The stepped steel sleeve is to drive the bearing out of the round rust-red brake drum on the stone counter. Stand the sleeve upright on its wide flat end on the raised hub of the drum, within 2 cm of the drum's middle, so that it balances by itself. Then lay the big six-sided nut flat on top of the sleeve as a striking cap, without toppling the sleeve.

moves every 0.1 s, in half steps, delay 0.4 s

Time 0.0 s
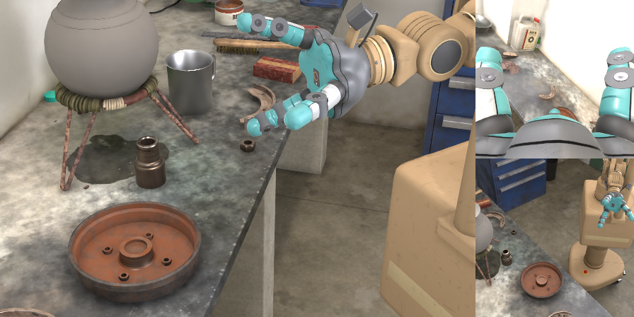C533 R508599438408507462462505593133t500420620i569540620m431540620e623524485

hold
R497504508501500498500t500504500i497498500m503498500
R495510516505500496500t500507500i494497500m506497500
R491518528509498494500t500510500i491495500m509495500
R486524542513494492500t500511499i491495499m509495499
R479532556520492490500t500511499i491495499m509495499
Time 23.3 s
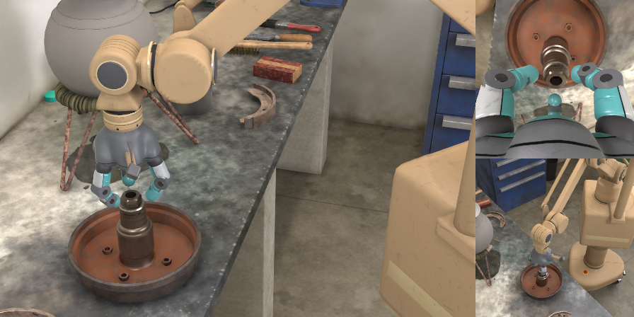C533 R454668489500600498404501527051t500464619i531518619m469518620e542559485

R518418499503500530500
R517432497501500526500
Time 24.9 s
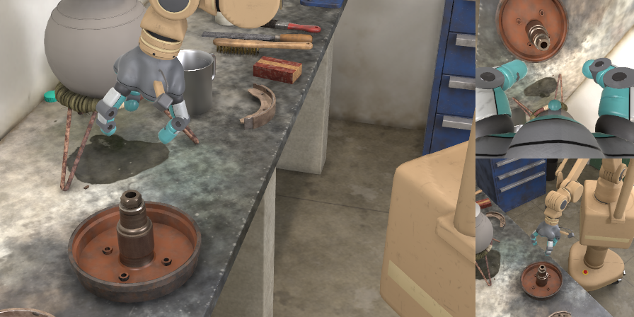C533 R459638489466594500409468527079t500450619i543525619m457525620e569536484

hold
hold
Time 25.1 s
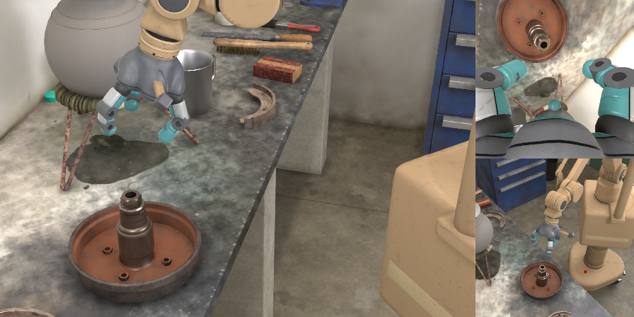C533 R459638489466594500409468527079t500450619i543525619m457525620e569536484

done
